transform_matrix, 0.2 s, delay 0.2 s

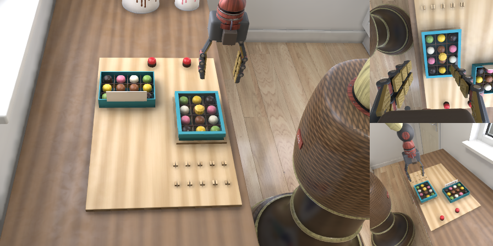R 456 -63 992, 0 -1 -100, 100 8 0, 80. Base. Camera 572 798 1722, -3 -68 -74, -100 -4 7
matrix: -0.080 0.997 -0.001 0.456 0.997 0.080 -0.006 -0.063 -0.006 -0.002 -1.000 0.992; gripper: 0.080
base: 0.000 0.000 0.000

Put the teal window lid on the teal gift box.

done
